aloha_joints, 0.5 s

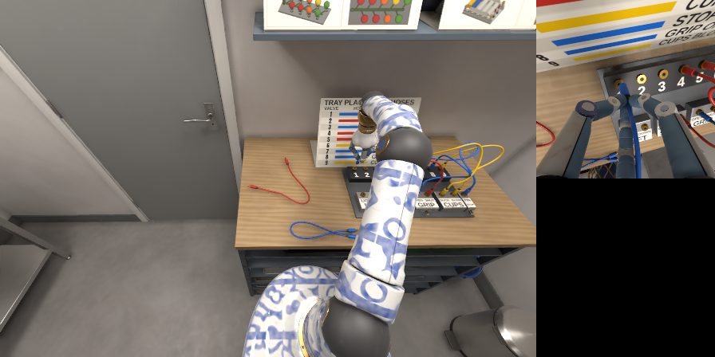R joints 25 55 17 57 -26 68 123, 647 -225 116, 2 -17 -98, -63 -77 12, 4, tips 0 -8 146, 9 9 148, -8 6 147. Torso joints 596. Base. Head 0 50. Camera 16 152 736, 64 0 -77, 0 -100 0
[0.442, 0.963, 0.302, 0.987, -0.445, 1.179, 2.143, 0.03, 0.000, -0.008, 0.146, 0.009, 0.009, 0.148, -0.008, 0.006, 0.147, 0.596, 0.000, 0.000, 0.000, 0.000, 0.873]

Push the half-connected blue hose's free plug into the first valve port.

[0.448, 1.122, 0.333, 0.670, -0.373, 1.455, 2.035, 0.00, 0.000, -0.003, 0.144, 0.001, 0.004, 0.144, -0.007, 0.004, 0.146, 0.596, 0.000, 0.000, 0.000, 0.000, 0.873]
